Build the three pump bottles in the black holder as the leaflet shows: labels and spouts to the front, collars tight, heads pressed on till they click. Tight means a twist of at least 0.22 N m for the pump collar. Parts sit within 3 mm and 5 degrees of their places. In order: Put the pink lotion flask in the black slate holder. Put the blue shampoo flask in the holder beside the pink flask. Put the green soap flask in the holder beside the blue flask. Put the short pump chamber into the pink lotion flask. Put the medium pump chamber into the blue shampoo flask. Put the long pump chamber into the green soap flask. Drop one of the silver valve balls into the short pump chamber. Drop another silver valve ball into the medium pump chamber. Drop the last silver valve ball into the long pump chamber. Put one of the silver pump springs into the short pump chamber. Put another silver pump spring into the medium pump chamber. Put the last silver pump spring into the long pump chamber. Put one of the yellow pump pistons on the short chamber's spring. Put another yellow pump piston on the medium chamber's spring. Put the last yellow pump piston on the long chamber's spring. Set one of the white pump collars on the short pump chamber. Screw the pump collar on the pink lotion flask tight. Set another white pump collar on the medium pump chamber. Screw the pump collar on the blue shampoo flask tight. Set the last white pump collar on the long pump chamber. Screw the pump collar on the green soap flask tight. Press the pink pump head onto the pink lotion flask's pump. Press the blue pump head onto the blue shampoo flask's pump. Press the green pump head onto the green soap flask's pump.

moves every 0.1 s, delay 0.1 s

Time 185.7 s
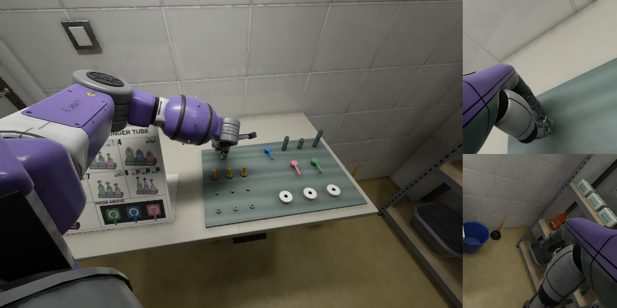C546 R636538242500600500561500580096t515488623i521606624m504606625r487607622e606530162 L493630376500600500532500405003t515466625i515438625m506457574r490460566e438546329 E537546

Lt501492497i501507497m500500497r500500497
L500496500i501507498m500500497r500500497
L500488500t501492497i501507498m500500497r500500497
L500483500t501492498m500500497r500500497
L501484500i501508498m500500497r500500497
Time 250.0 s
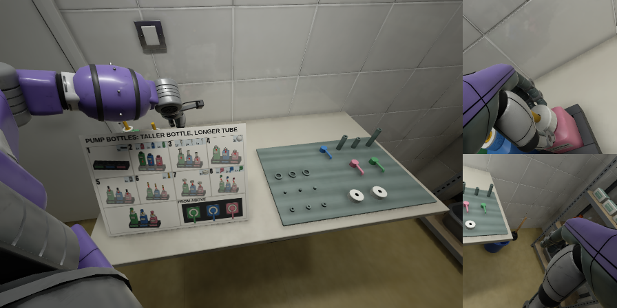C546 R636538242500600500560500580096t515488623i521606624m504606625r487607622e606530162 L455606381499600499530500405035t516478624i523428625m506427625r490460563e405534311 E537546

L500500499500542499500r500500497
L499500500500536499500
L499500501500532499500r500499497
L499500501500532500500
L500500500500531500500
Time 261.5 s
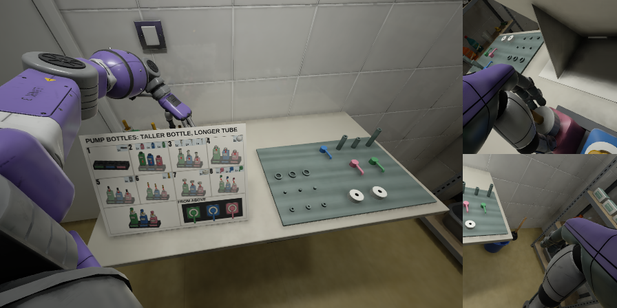C546 R636538242500600500561500580096t515488623i521606624m504606625r487607622e606530162 L455607381500600500409500541046t515484624i524423625m506423625r490458557e427538326 E537546

L499500500500462500500
L499499500500454500500t500499500
L500499499500454500500r500501503
L500500499500457500500i500499500r500501505
L500500500501461499500m500499500r500502506
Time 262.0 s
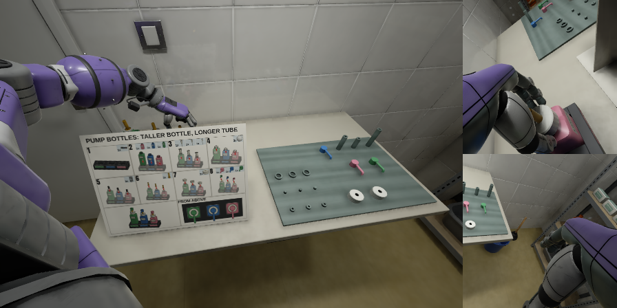C546 R636538242500600500561500580096t515488623i521606624m504606625r487607622e606530162 L455608381498600499404498473045t515484624i524423625m506423625r490458558e408534314 E537546

L500500500501466499500t500501500r500501505
L501500500501469499500r500500504
L501500500500469500500
L500499500500469500500
L500500500500468500500
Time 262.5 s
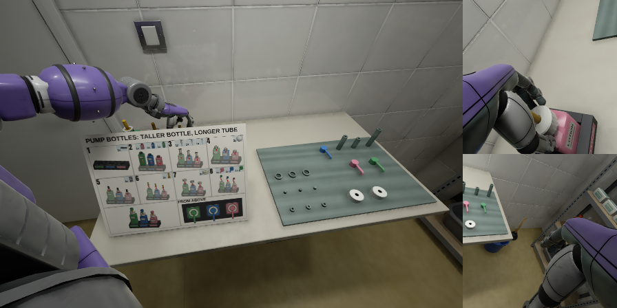C546 R636538242500600500561500580096t515488623i521606624m504606625r487607622e606530162 L455608381499600499440499420047t515484624i524423625m506422625r490460565e400534306 E537546

L500500500500465500500
L500500501501460500500
L500500501501456500500
L500500501500451500500e522499524
L500500501500449501500
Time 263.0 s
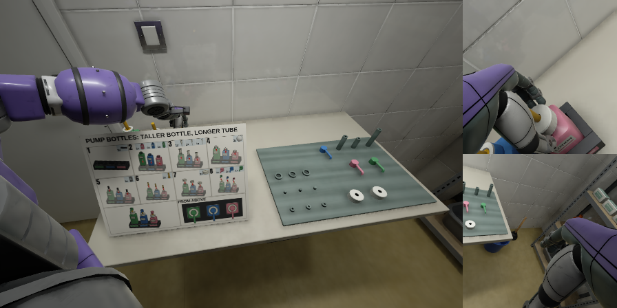C546 R636538242500600500561500580096t515488623i521606624m504606625r487607622e606530162 L455608381501600499506499400047t515484624i524423625m506422625r490459566e403534309 E537546

L500498502500448501500
L500501500499451501500t500496500i500503500m500503500
L500501499499461501500t500495500i500504500m500505500e533499522
L500500499500474501500t500495500i500504500m500505500
L500499500500497501500t500496500i500504500m500499500
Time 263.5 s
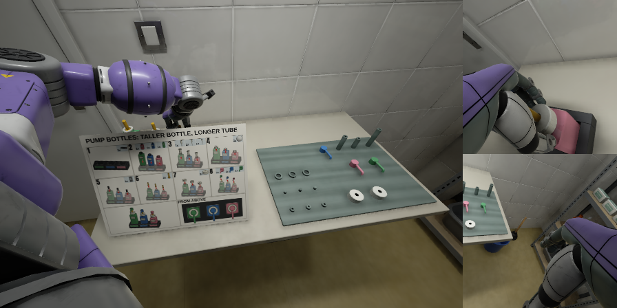C546 R636538242500600500561500580096t515488623i521606624m504606625r487607622e606530162 L455608381501600500581499442042t515482624i524425625m506424625r490459566e419534322 E537546

L500501499499519501500t500499500i500499500m500501500
L499501499499536500500t500494499i500502500m500504499r500500499
L499501500500546500500t501489498i499505499m500507498r500500497
L500500500500551500500t500486497i499508499m500508498
L500500499500550500500r500500497
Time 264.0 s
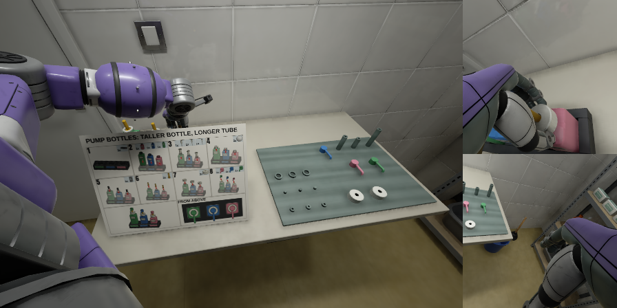C546 R636538242500600500560500580096t515488623i521606624m504606625r487607622e606530162 L455608381500600500553500415037t516478624i524427625m506426625r490459564e411534317 E537546

L500500499500549499500t500485497i499509499m500508498r500500497
L500500500500545499500
L499500500500540499500r500500497
L499500500500535499500
L500500500500532499500t500485497r500499497
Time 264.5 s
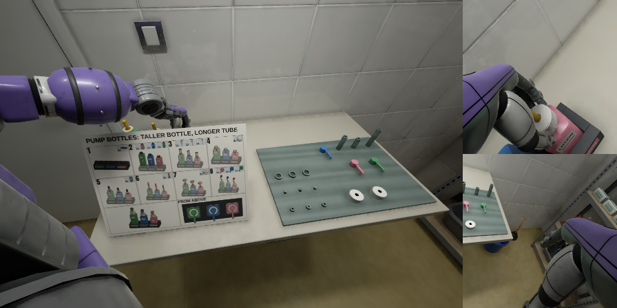C546 R636538242500600500561500580096t515488623i521606624m504606625r487607622e606530162 L455608381499600499469499405035t516478624i523428626m506427625r490459560e400534306 E537546

L500500500500531500500
L500500501500531500500
L500500501500531500500r500499499
L500500500500533500500
L500501500500538500500
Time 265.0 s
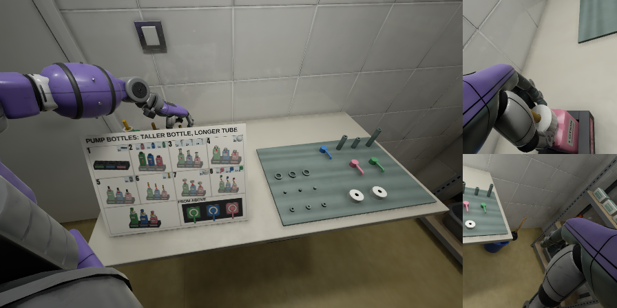C546 R636538242500600500561500580096t515488623i521606624m504606625r487607622e606530162 L455608381499600500421499438035t515478624i523428626m506427625r490458557e401534308 E537546

L501500501500542499500e527500526
L501500501500546499500
L501500501500548500500t500487498i500505499m500506499
L501501499499542501500t500495499i500502499m500502499
L502501499499531500500t500501500i500499500m500500499
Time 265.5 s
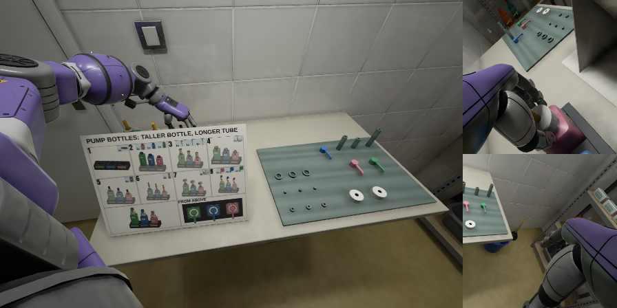C546 R636538242500600500561500580096t515488623i521606624m504606625r487607622e606530162 L455608382500600501401500513035t515478624i524429626m506427625r490458556e417536321 E537546

L501501499500508500500t500501500m500499500
L500501499500485501500t499501500i500498500m500498500
L498500500500467501500t499501500i500497500m500497500
L499500500500456501500t500504500i500496500m500496500
L500500499500453500500m500498500
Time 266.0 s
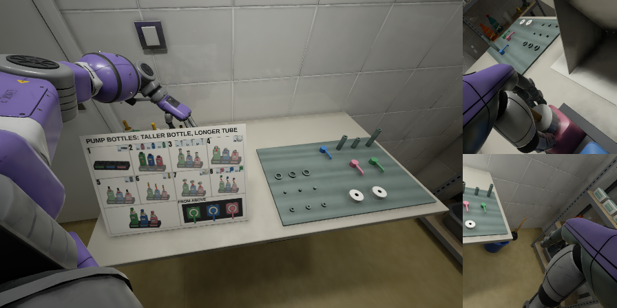C546 R636538242500600500560500580096t515488623i521606624m504606625r487607622e606530161 L455608381500600500402500521040t515481625i524426625m507425625r490458556e417537321 E537546

L500500499500456499500
L500500500500460500500i500498500r500501503
L500500500500465500500i500499500r500501505
L501499500501468499500r500502506
L500500499501469499500r500501506
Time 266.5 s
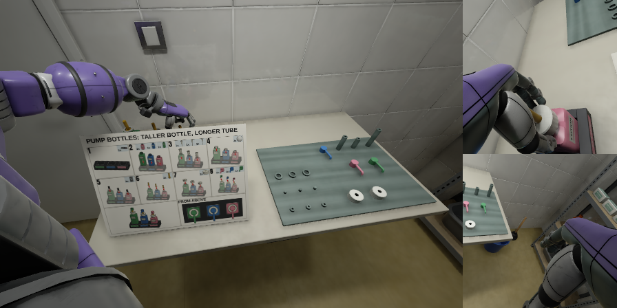C546 R636538242500600500561500580096t515488623i521606624m504606625r487607622e606530162 L455608381499600499421498438047t515485625i524422626m507423625r490459559e402534308 E537546

L500500499500470500500t500499500
L500500500500469500500r500500503
L501500501500468500500
L500500501500463500500
L500500501501458500500
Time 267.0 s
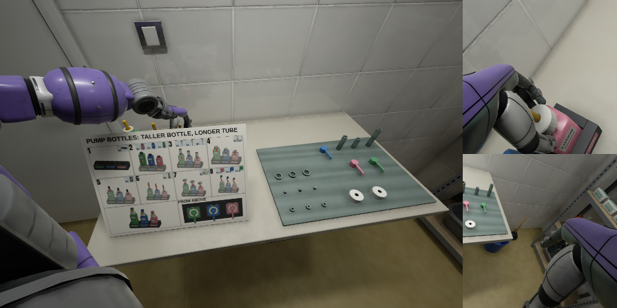C546 R636538242500600500561500580096t515488623i521606624m504606625r487607622e606530162 L455608381500600499469499405046t515484625i524422626m507423625r490460566e400534306 E537546

L500499501501452500500
L500500501500450501500e526501526
L500500501500449501500
L500499501500449501500t500499500i500501500
L500501499499456501500t500495500i500505500m500504500
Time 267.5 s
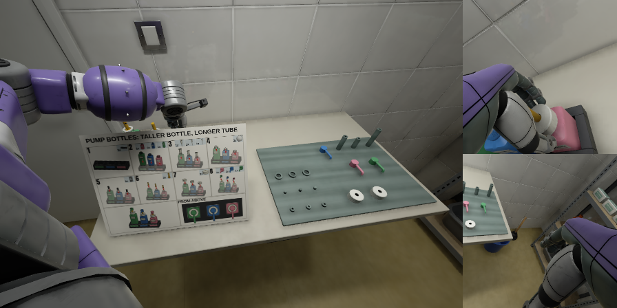C546 R636538242500600500561500580096t515488623i521606624m504606625r487607622e606530162 L455608381501600500545500410046t515484625i524422626m507423625r490460566e411534316 E537546

L500500499499467501500i500505500
L500500499499488501500t500495500i500506500m500504501
L500500500500511500500t500499500i500501500m499500500e493496496
L500501500500530500500t500493499i499503499m500503499r500500499
L500501499499543500500t500487497i499506499m500505498r500500497
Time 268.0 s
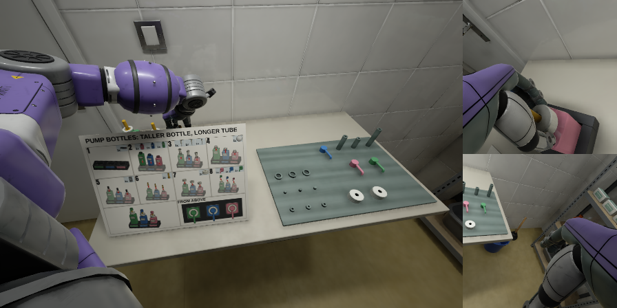C546 R636538242500600500560500580096t515488623i521606624m504606625r487607622e606530161 L455608381500600500581500442038t516480625i524427626m506426626r490460566e419535322 E537546

L499501499499550500500t500485497i499507499m500507498
L499500499500551500500t500487497m500507498r500500497
L500500499500548500500t499486497i499509498m500509498r500500497
L500501499500546499500
L499501500500542499500r500500497
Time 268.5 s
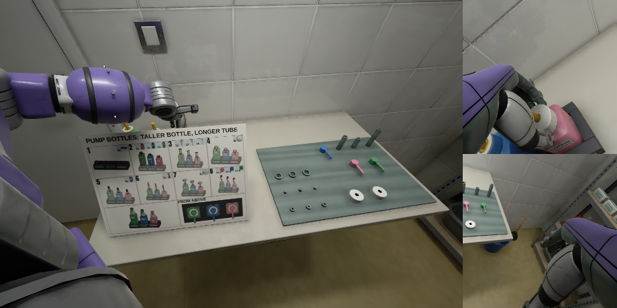C546 R636538242500600500560500580096t515488623i521606624m504606625r487607622e606530162 L455608381499600499507499400035t516477624i523428625m506426625r490460562e403534310 E537546

L499500500500537499500
L499500500500532499500r500499497
L499500500500531499500
L499500501500531500500
L500501501500530500500r500499499
